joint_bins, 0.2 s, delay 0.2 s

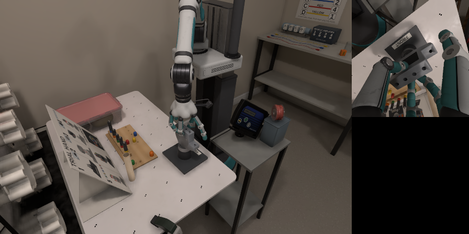R joints -53 37 95 1 47 41, 399 464 163, 0 2 -100, 98 19 0, 26, tips 0 -21 145, 89 -29 145, 10 19 145, -11 18 145, -89 -29 145. Torso joints 715. Base. Camera 730 1063 743, -35 -72 -60, -89 46 -3

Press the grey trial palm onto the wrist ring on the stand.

128 127 129 128 128 128 18 128 123 132 128 128 128 130 132 131 126 132 131 128 128 128 129 128 128 128
